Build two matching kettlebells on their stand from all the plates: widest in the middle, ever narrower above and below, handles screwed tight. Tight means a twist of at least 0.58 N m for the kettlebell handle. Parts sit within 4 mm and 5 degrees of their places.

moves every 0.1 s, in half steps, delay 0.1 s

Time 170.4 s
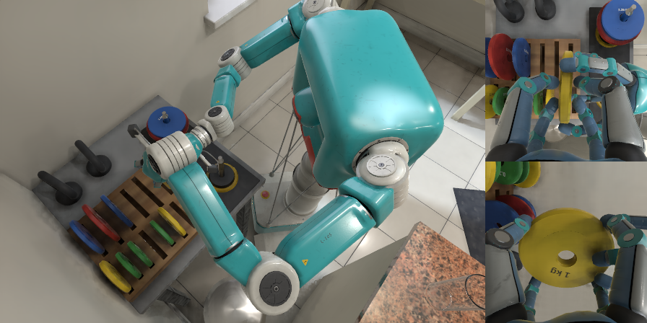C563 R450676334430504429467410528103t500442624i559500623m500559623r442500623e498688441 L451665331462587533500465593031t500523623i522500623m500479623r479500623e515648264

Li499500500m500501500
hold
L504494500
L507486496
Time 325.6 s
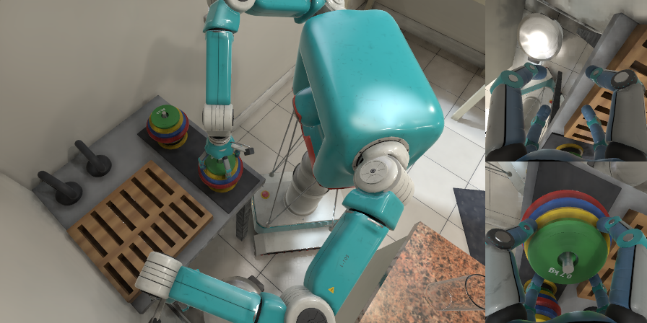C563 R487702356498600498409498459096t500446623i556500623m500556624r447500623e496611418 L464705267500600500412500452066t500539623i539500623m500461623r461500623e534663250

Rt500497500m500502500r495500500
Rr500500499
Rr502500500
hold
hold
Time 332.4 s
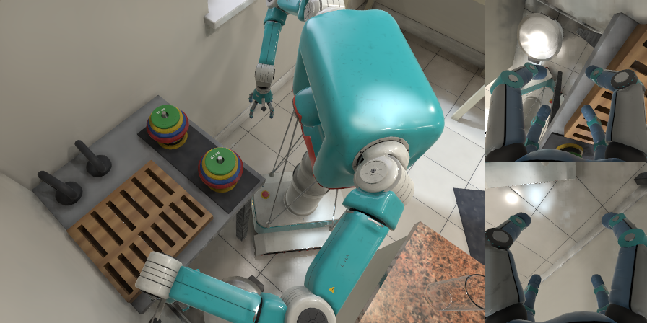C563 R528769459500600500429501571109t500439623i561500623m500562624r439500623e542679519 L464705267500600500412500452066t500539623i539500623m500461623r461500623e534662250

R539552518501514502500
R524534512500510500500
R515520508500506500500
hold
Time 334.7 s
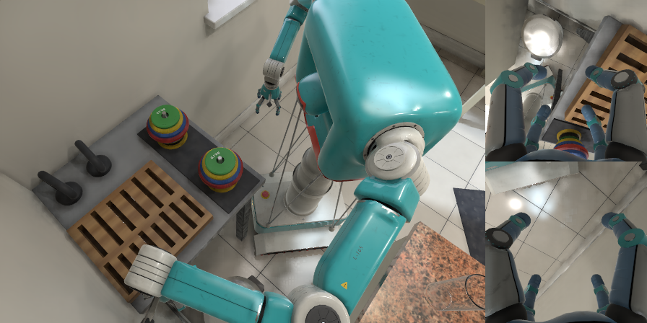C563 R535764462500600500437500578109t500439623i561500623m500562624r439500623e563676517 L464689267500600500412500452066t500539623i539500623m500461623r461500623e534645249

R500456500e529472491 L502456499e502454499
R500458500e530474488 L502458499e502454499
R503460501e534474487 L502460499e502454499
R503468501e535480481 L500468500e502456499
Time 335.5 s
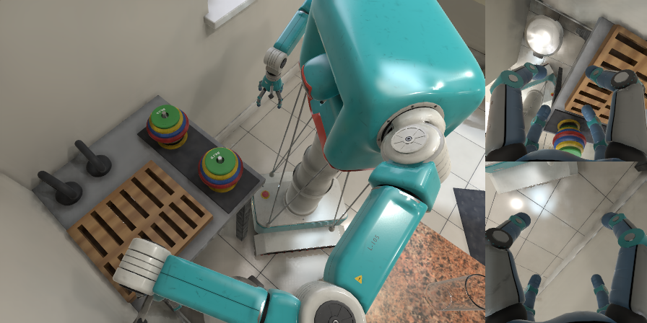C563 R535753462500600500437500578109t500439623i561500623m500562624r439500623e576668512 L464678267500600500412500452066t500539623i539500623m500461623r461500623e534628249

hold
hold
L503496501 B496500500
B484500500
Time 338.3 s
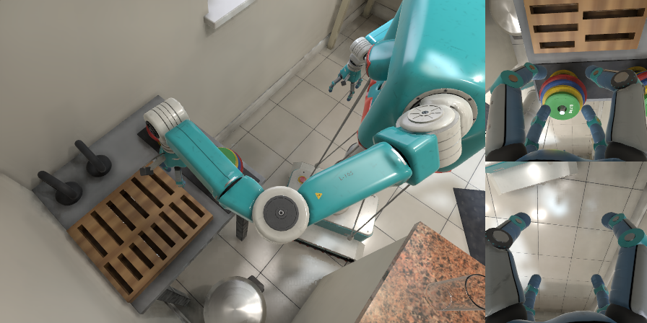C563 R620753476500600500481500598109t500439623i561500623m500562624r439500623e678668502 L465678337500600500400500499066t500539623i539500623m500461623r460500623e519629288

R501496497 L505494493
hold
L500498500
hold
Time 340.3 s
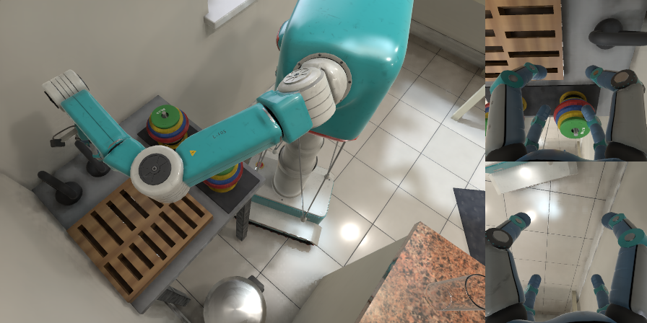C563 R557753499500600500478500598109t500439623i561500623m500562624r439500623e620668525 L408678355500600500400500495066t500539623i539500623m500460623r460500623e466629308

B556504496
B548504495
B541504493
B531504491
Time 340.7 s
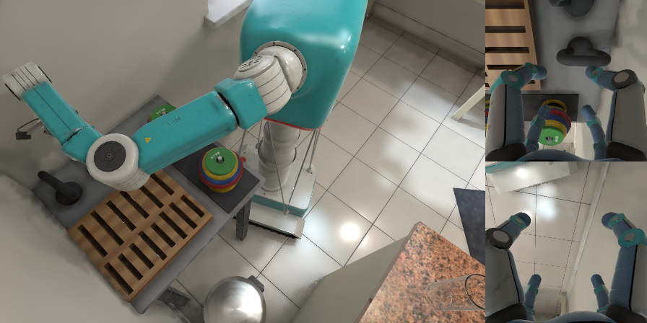C563 R534753507500600500476500597109t500439623i561500623m500562624r439500623e595668534 L387678360500600500400500494066t500539623i539500623m500460623r460500623e446628314

B521504488
B511504487
hold
hold
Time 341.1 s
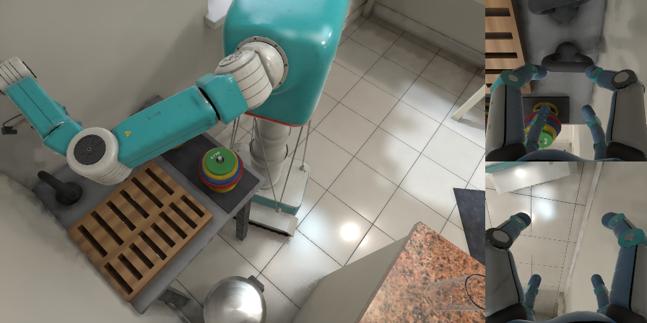C563 R528753509500600500477500597109t500439623i561500623m500562624r439500623e586668537 L379678364500600500400500495066t500539623i539500623m500460623r460500623e436628317

hold
hold
R500498500 L500506500 B500500500
L503516501
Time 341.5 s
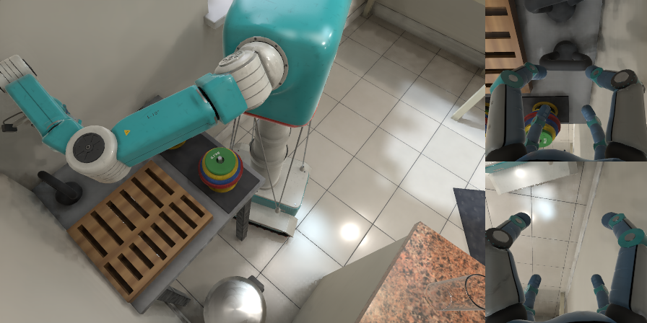C563 R529753509500600500478500598109t500439623i561500623m500562624r439500623e587668537 L379678365500600500400500495066t500539623i539500623m500460623r460500623e435629318

L505534502500502500500
L504550503
L503560505500502500500
L503560505500502500500
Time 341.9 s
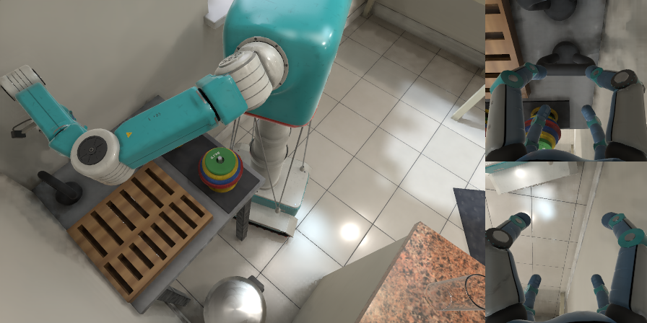C563 R529753509500600500478500598109t500439623i561500623m500562624r439500623e588668536 L380687365500600500400500496066t500539623i539500623m500460623r460500623e435632319

L504550503500502500500
L504542503
L503534501
L502532499
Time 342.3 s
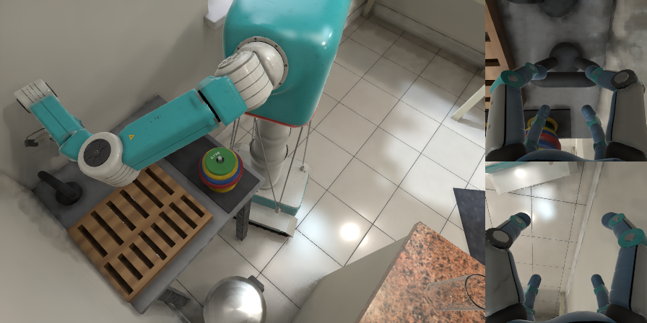C563 R529753509500600500478500598109t500439623i561500623m500562624r439500623e588668536 L380699366500600500400500498066t500539623i539500623m500460623r460500623e436637320

L504532498
L502530499
L500522500
L500518500
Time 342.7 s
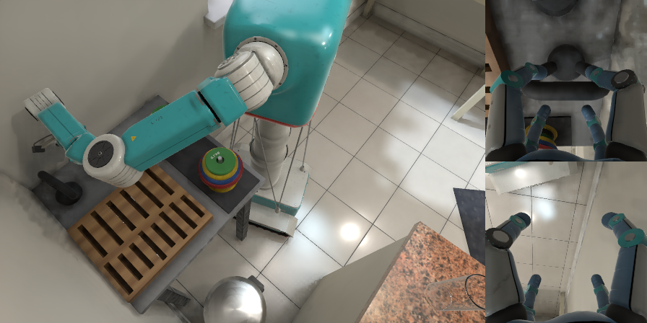C563 R529753509500600500478500598109t500439623i561500623m500562624r439500623e587668536 L380706366500600500400500497066t500539623i539500623m500460623r460500623e437641321

L502508499
hold
hold
hold
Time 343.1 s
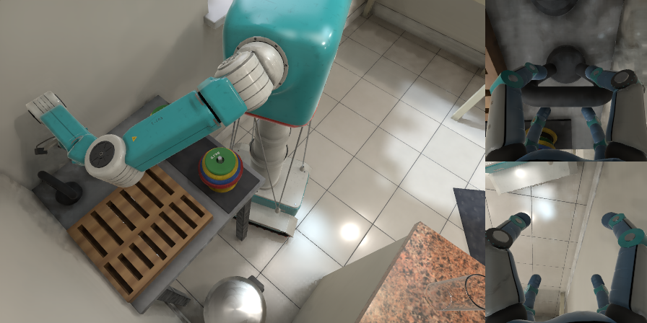C563 R529753509500600500478500598109t500439623i561500623m500562624r439500623e587668536 L381708366500600500400500498066t500539623i539500623m500460623r460500623e437642322

hold
L500498500
hold
L500496500
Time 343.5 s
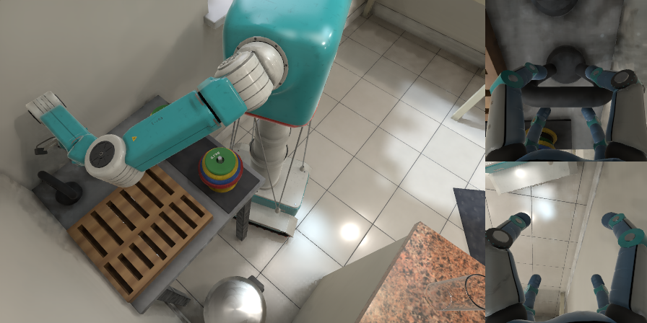C563 R529753509500600500478500598109t500439623i561500623m500562624r439500623e587668536 L380708366500600500400500497066t500539623i539500623m500460623r460500623e437642322

hold
hold
hold
Lt500495500i495500500m500505500r505500500
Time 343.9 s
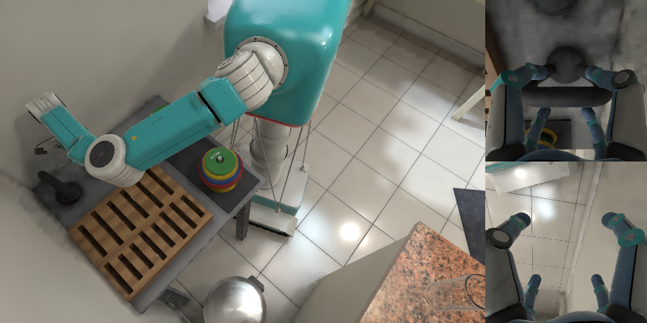C563 R529753509500600500478500598109t500439623i561500623m500562624r439500623e587668536 L380708366500600500400500498066t500539623i539500623m500460623r460500623e437642322

hold
Lt500495500i495500500m500505500r505500500
Lt500494500i495500500m500505500r505500500
Lt500494500i495500500m500505500r505500500
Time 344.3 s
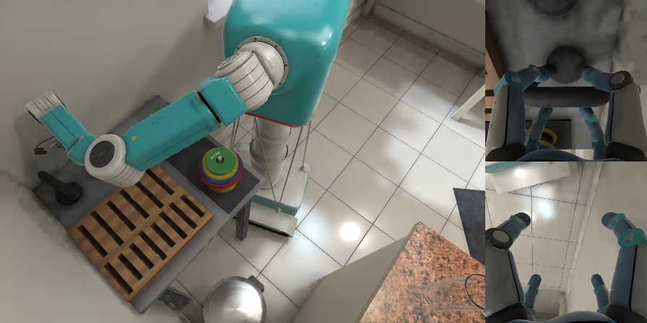C563 R529753509500600500478500598109t500439623i561500623m500562624r439500623e587668536 L380708366500600500400500497056t500534623i535500623m500465623r465500623e437642322

Lt500494500i495500500m500505500r505500500
Lt500494500i495500500m500505500r505500500
L500498500t500494500i495500500m500505500r505500500
Lt500494500i495500500m500505500r505500500
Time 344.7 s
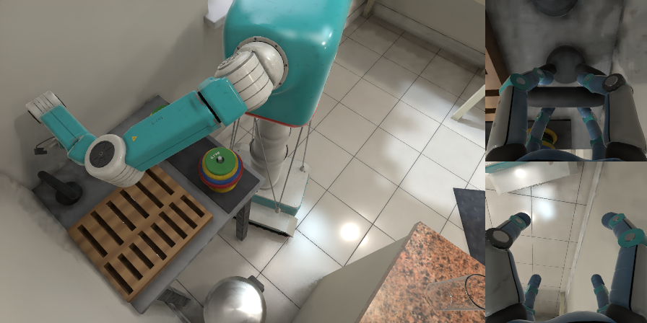C563 R529753509500600500478500598109t500439623i561500623m500562624r439500623e587668536 L380708366500600500400500497042t500526623i529500623m500471623r471500623e437642322

L501496502t500494500i495500500m500505500r505500500
Lt500494500i495500500m500503500r505500500
L500496500t500500499i495500500m500500499r500500499
Lt500500499i495500500
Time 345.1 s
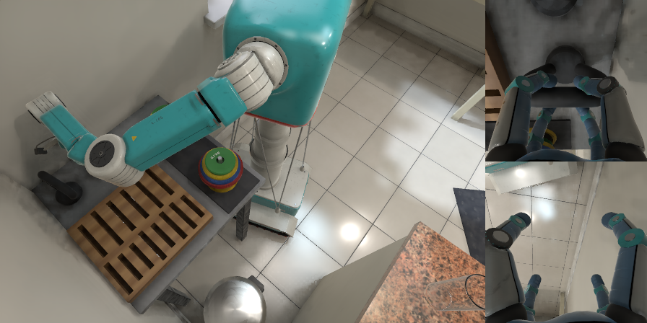C563 R529753509500600500478500598109t500439623i561500623m500562624r439500623e587668536 L380708366500600500400500497035t500522624i524500623m500473624r474500624e437642322

Lt500498499i499500499m500502499r502500499
Lt500487495i487500494m500516494r517500494
Lt500478489i474500485m500529486r530500486
Lt500473484i466500477m500536478r537500477
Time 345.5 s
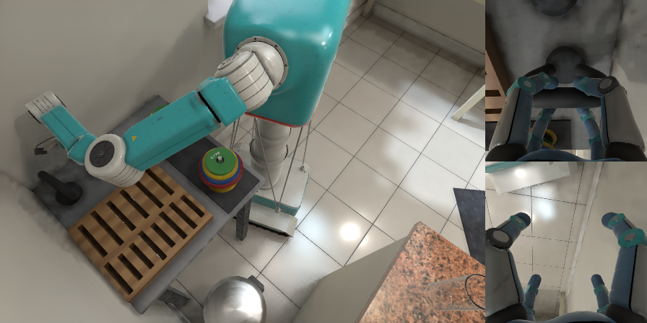C563 R529753509500600500478500598109t500439623i561500623m500562624r439500623e587668536 L380709366500600500400500497032t500520623i521500623m500475623r475500623e437642322

L502488499i468500478r535500478
L502480499i469500479m500533479
L500468500t500476485
L501456502
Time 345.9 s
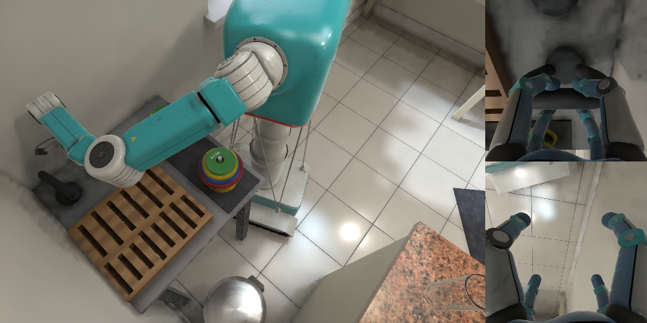C563 R529753509500600500478500598109t500439623i561500623m500562624r439500623e587668537 L380708366501600500400501497028t500519623i519500622m500477622r477500622e437642322

L504452503
L504442503500496500500
L506430503500492500500
L509418504501488502500
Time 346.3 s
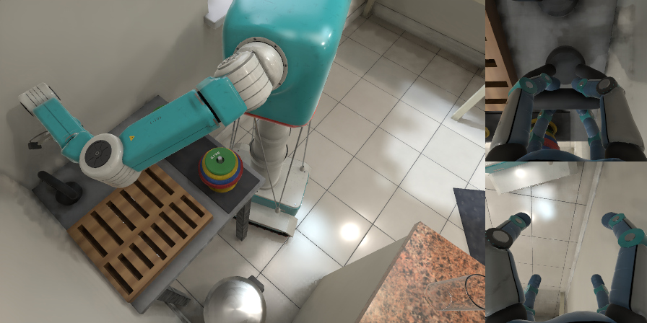C563 R529753509500600500478500598109t500439623i561500623m500562624r439500623e587668537 L380699366500600500400500495028t500519622i519500622m500477622r477500622e436639320

L514414506500486500500
L516408505500486500500
L523412508500484500500
L530416513500482500500
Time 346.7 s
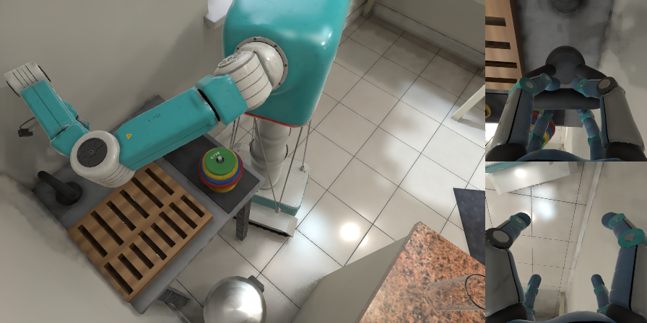C563 R529753509500600500478500598109t500439623i561500623m500562624r439500623e587668537 L383682367500600500401500485028t500518622i519500622m500477622r477500622e436632317

L542426519500480500500
L552440525502476499500
L562452530502472499500
L571466535500470500500
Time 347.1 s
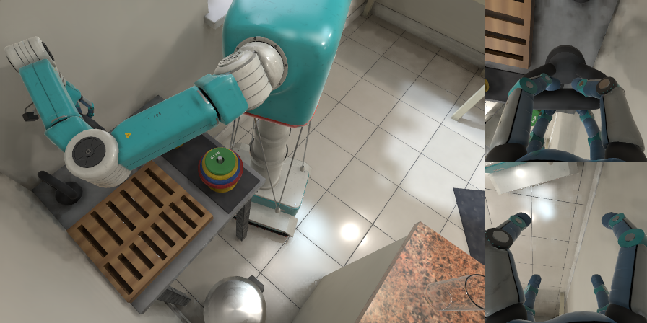C563 R529753509500600500478500598109t500439623i561500623m500562624r439500623e587668537 L392670372500600500405500469028t500518622i519500622m500477622r477500622e437626315

L574474537500470500500
L575480539500470500500e498496501
L577482538499472498500e496488505
L577482538501472497500
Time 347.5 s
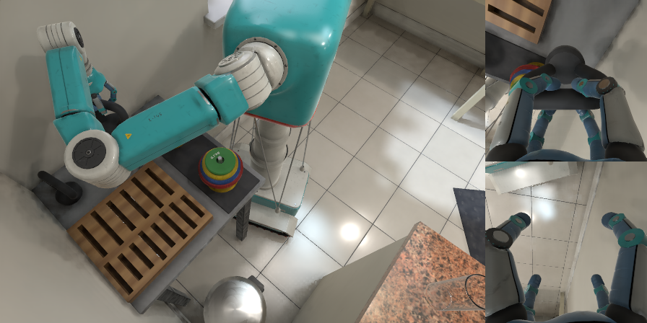C563 R529753509500600500478500598109t500439623i561500623m500562624r439500623e587668537 L408666380499600500414499448028t500518622i518500622m500477622r477500622e437626314

L575482539502472499500
L577484538500472500500m499533480e487488518
L573482536500474500500m499533480e485478522
L568482534500474500500m499533480
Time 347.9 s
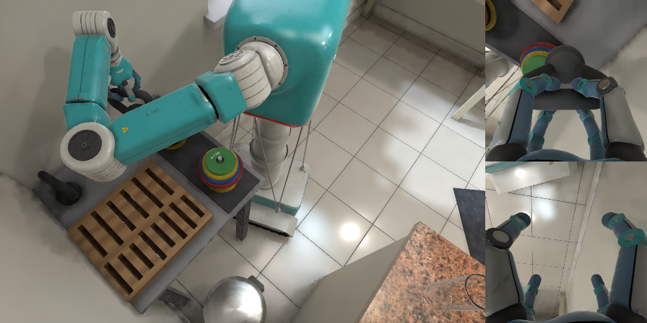C563 R529753509500600500478500598109t500439623i561500623m500562624r439500623e587668536 L424665389499600500427499432027t500518622i518500622m500477622r478500622e435624317

L556486529501478497500m499532480
L541492521501486497500t500477486m499532480
L531496515500490500500m498532480
L530498513500492500500m498532480
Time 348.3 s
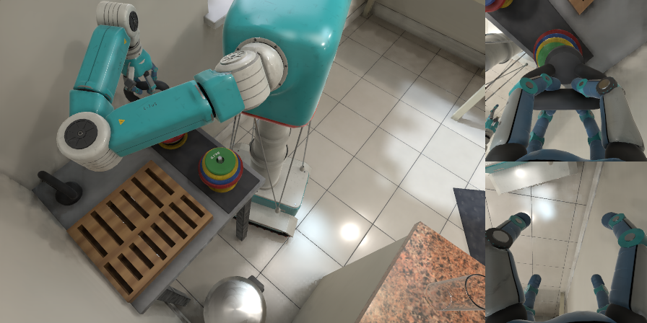C563 R529753509500600500478500598109t500439623i561500623m500562624r439500623e587668537 L435664394500600500437500422027t500518622i518500622m500477622r478500622e432624322

L527500513500494500500m498532480
L522500511500496500500m498532480
L514496506m498532480
Lm498532480
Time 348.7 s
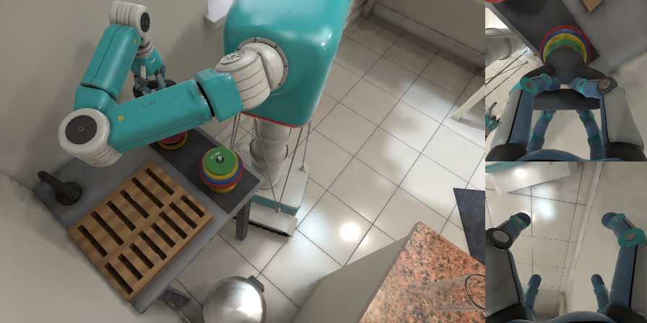C563 R529753509500600500478500598109t500439623i561500623m500562624r439500623e587668537 L440666397500600500440500420027t500518622i518500622m500477622r478500622e431626326

Lm498532480
Lm498532480
Lm498532479
L501494502m498532479
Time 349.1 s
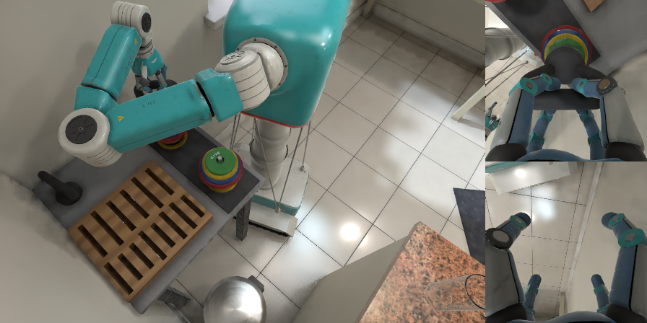C563 R529753509500600500478500598109t500439623i561500623m500562624r439500623e587668537 L440667397500600500440500420027t500518622i518500622m500478622r478500622e431626326

L500500500m498532479
L499504498m498532479
L499504498m498532479
L502502499m498532479r533501478
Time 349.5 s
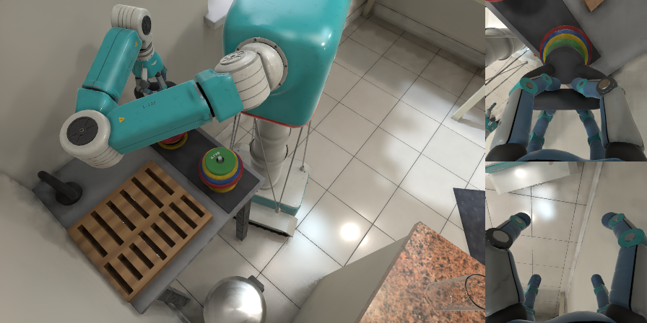C563 R529753509500600500478500598109t500439623i561500623m500562624r439500623e587668537 L440669397500600500440500420027t500518622i518500622m500478622r478500622e431627326

L503500501m498532479r533501478
L503500501m498532479r533501478
L501500502m498532479r533501478
L501500502m498532479r533501478
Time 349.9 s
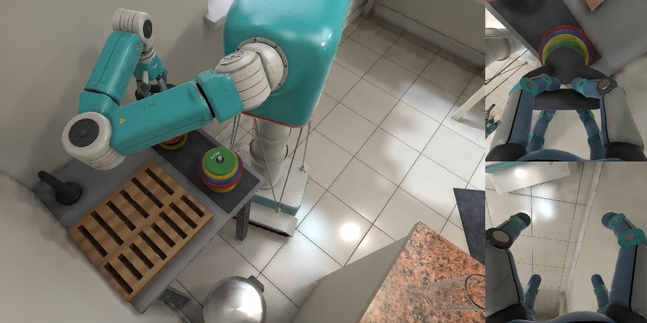C563 R529753509500600500478500598109t500439623i561500623m500562624r439500623e587668537 L440671397500600500440500420027t500518622i518500622m500478622r478500622e431629326

L502500499m497532479r533501478
Lm497532479r533501478
L502492499i470501479m497532479r533501478
Li470501479m497532479r533501478
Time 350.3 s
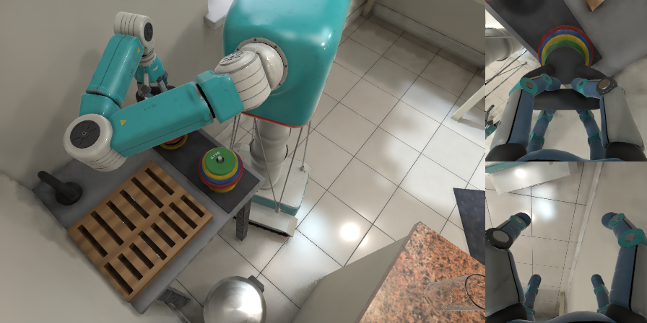C563 R529753509500600500478500598109t500439623i561500623m500562624r439500623e587668537 L440673397500600500440500420027t500518622i518500622m500478622r478500622e431630326

Li470501479m497532479r533501478
Lt499477486i470501479m497532479r533501478
Lt499477486i470501479m497532479r533501478
Lt499477486i470501479m497532479r533501478
L502492499t499477486i470501479m497532479r533501478
L502494499t499477486i470501479m497532479r533501478
L504496498t499477486i470501480m497532479r534501478
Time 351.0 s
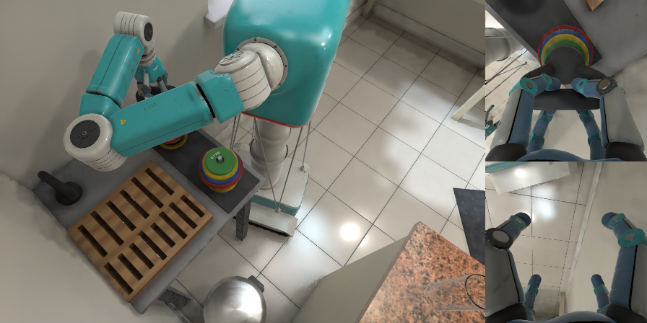C563 R529753509500600500478500598109t500439623i561500623m500562624r439500623e587668537 L439673397500600500440500420027t500518622i518500622m500478622r478500622e431630326

Lt499477486i470501480m497532479r534501478
L502494499t499477486i470501480m497532479r534501478
Lt499477486i470501480m497532479r533501478
Lt499477486i470501480m497532480r533501478
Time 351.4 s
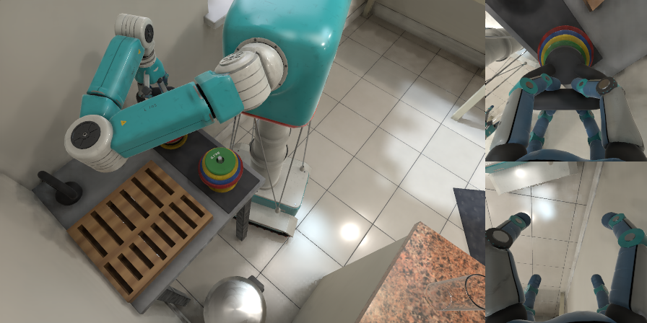C563 R529753509500600500478500598109t500439623i561500623m500562624r439500623e587668537 L439674397500600500440500420027t500518622i518500622m500478622r478500622e432630325

Lt499477486i470501480m497532480r533501478
L503490501t499477486i471501480m497532480r533501478
Lt499477486i471501480m497532480r534501478
Lt499477486i471501480m497532480r534501478
Lt499477486i471501480m497532480r534501478
L503490501500506500500t499477486i471501480m497532480r534501478
L503490501500516500500t499477486i471501480m497532480r534501478
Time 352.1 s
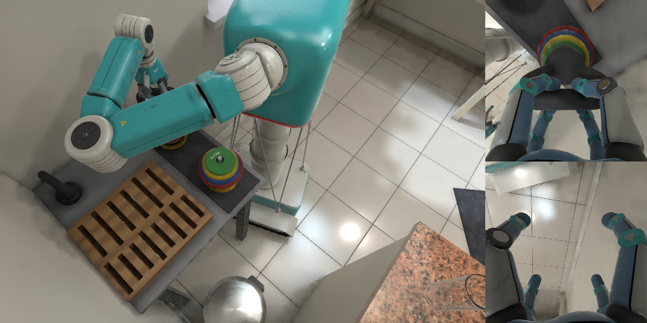C563 R529753509500600500478500598109t500439623i561500623m500562624r439500623e587668537 L439674397500600500440500420027t500518622i518500622m500478622r478500622e432630325

L503490501500526500500i471501480m497532480r533501478
L503492501500532500500i471501480m497532480r533501478
L503492501500534500500i471501480m497532480r534501478e499492498
L503492501500536500500t499477486i471501480m497532480r533501478
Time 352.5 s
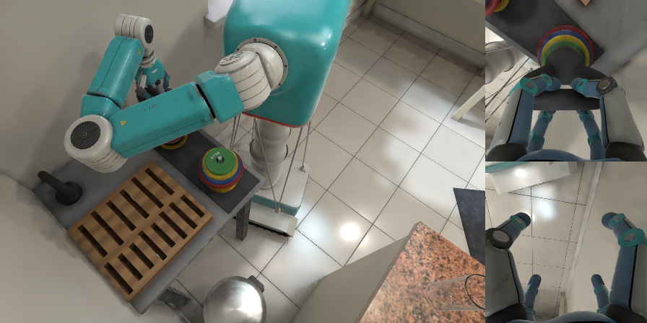C563 R529753509500600500478500598109t500439623i561500623m500562624r439500623e587668537 L440674397500600500425500434027t500518622i518500622m500478622r478500622e432630325

L503492501500536500500t499477486i471501480m497532479r534501477
L503492501500536500500t499477486i471501480m497532479r533501477
L503492501500536500500t499477486i471501480m497532479r533501477
L503492501500536500500t499477486i471501480m497532480r533501478
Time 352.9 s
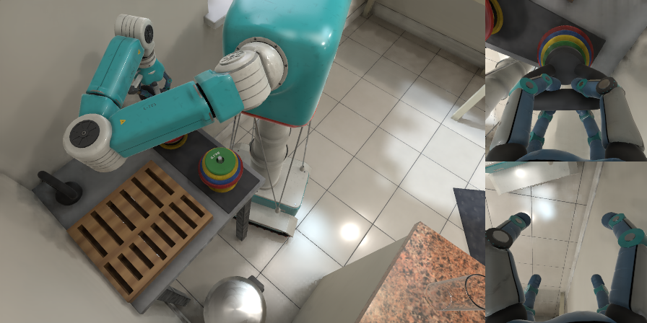C563 R529753509500600500478500598109t500439623i561500623m500562624r439500623e587668537 L440674397500600500410500456027t500518622i518500622m500478622r478500622e432629325

L503492501500536500500t499477486i471501480m497532480r533501478
L503492501500536500500t499477486i471501480m497532480r533501478
L502492499500536500500t499477486i471501480m497531480r533501477
L504494498500536500500t499477486i471501480m497531480r533501477
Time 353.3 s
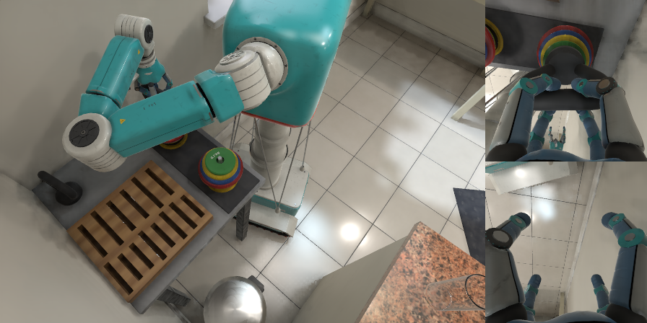C563 R529753509500600500478500598109t500439623i561500623m500562624r439500623e587668537 L440674397500600501402500481027t500518622i518500622m500478622r478500622e432629325

L504494500500536500500t499477486i471501481m496532480r533501478
L503494501500534500500t499477486i471501481m496531480r533501478
L502494499498536501500t499477486i471501481m496531480r533501478
L504494498498536501500t499477486i472502481m496531480r533501478
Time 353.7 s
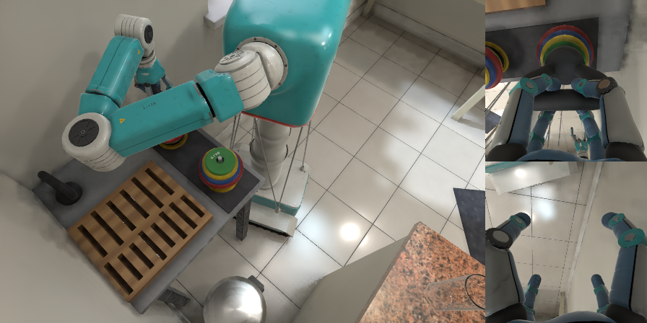C563 R529753509500600500478500598109t500439623i561500623m500562624r439500623e587668537 L440674397500600501400500508026t500518622i518500621m500478622r478500622e432628325

L504494498500536500500t499477486i472502481m496531480r533501477
L504494498500536500500t499477486i472502481m496531480r533501477e499492498
L504494498500534500500t499477486i472502481m496531480r533502477
L502494499500536500500t499477486i472502481m496531480r533502477
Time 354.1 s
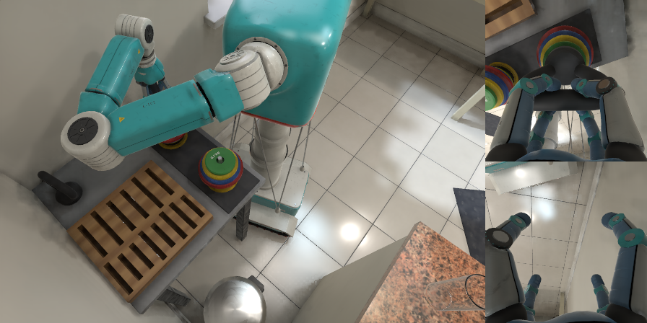C563 R529753509500600500478500598109t500439623i561500623m500562624r439500623e587668537 L440674398500600500406500534026t500518622i518500621m500478622r478500622e431628325

L504494498500536500500t499477486i472502481m496531480r533502477
L504494498500536500500t499477486i472502481m496531480r533502477
L502494499500536500500t499478487i472502482m496531481r533502478
L504494498498534501500t499478487i472502482m496531481r533502478
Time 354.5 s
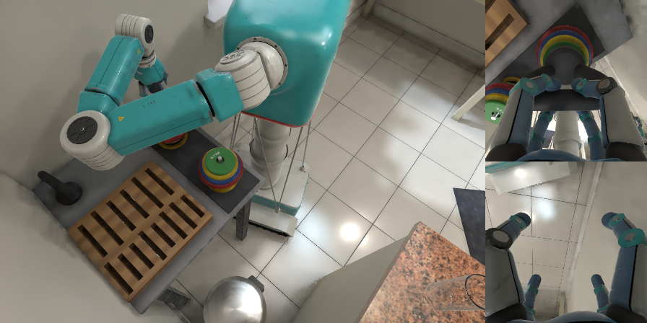C563 R529753509500600500478500598109t500439623i561500623m500562624r439500623e587668537 L440675398500600501419500558026t500518622i518500621m500478622r479500622e431627325

L504494498498528501500t499477486i472502481m496531480r533502477
L502494499500520500500t499477486i472502481m496531480r533502477
L502494499500510500500t499477486i472502481m496531480r533502477
Lt499478487i472502482m496531481r533502478
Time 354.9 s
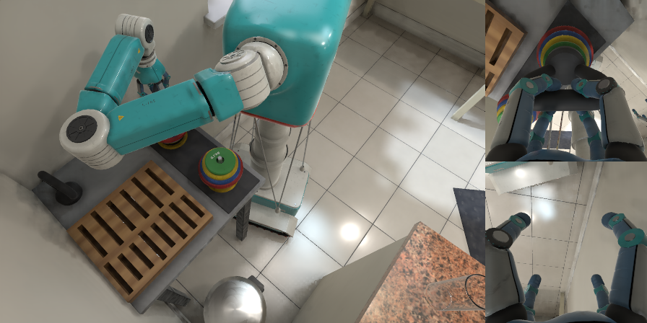C563 R529753509500600500478500598109t500439623i561500623m500562624r439500623e587668537 L440675398500600500431500572026t500518622i518500621m500478622r479500622e431627326

Lt499478487i472502482m496531481r533502478
Lt499477486i472502481m496531480r533502477
L501494497500504500500t499477486i472502481m496531480r533502477
L504494498500516500500t499477486i472502481m496531480r533502477
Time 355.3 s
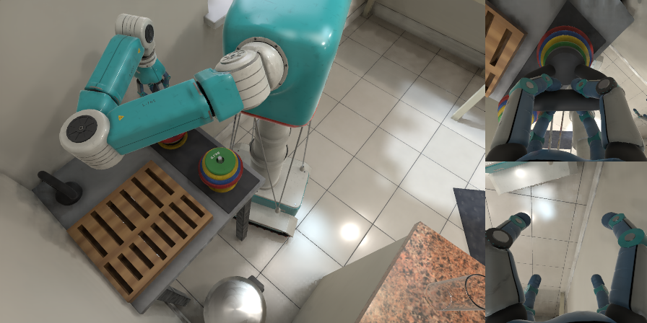C563 R529753509500600500478500598109t500439623i561500623m500562624r439500623e587668537 L440675398500600500431500573026t500518622i518500621m500478622r479500622e431627326

L504494498500534500500i472502482m496531481r533502478
L504494498500556500500t499478487i472502482m496531481r533502478
L504494498500570500500t499478487i472502482m496531481r533502478
L504494498500578500500i472502482m496531481r533502478e499490498
